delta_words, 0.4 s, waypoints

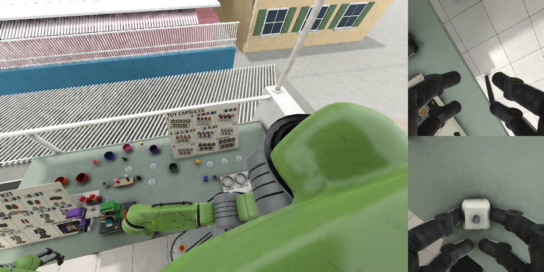R -217 818 62, 2 100 1, 52 -2 85, 23, tips 18 -19 147, 18 20 147, -18 10 144, -18 -10 144. L -549 703 -84, -1 100 -1, -31 -1 -95, 32, tips 18 24 147, 18 -24 147, -18 -24 146, -18 24 147. Base. Camera 846, 0 82 58, 100 0 0

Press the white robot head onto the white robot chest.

R left 1 up 17 close 16t500531484i500459477m500472483r500528484 L right 0 close 1t500499499i500500500m500500500r500499500 B500500500
